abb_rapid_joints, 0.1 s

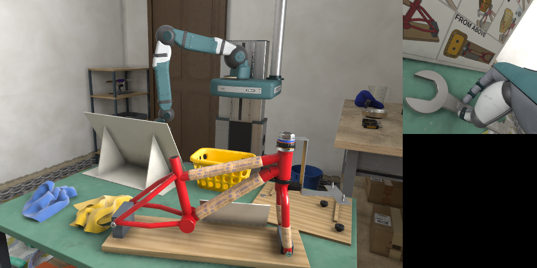R joints 55 70 116 -42 -8, 323 -362 758, -7 -5 -100, 66 -75 -1, 3, tips 14 32 123, 17 55 123, 6 45 65. Torso joints 757. Base. Camera 1447 428 1234, -89 -38 -26, -40 92 2
MoveAbsJ [55.3,69.6,115.5,-42.0,-8.3], vmax, fine, tool0;
g_MoveTo 3.4;
Set_thumb [14.2,31.6,123.5];
Set_index [16.6,55.3,123.5];
Set_middle [6.1,44.7,65.1];
Set_torso [757.2];
Set_base [0.0,0.0,0.0];

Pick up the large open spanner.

MoveAbsJ [56.6,70.1,114.5,-41.7,-7.5], vmax, fine, tool0;
g_MoveTo 0.0;
Set_thumb [16.6,41.7,120.6];
Set_index [17.4,50.3,121.7];
Set_middle [6.1,45.1,63.8];
